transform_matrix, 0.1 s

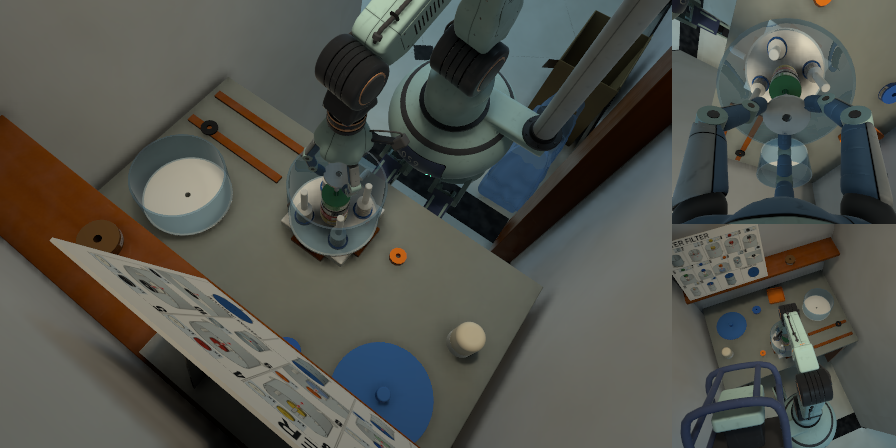R 343 -39 193, 0 0 -100, 100 1 0, 47, tips 0 -30 146, 29 17 146, -27 16 146. Base. Camera 713 192 916, -36 -22 -91, -62 79 6
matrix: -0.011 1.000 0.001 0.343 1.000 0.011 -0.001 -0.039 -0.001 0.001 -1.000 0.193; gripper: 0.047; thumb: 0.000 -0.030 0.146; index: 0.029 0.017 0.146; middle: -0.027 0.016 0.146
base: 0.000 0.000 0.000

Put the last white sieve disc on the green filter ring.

matrix: -0.011 1.000 0.001 0.343 1.000 0.011 -0.001 -0.039 -0.001 0.001 -1.000 0.191; gripper: 0.033; thumb: 0.000 -0.016 0.142; index: 0.008 0.006 0.138; middle: -0.008 0.009 0.139
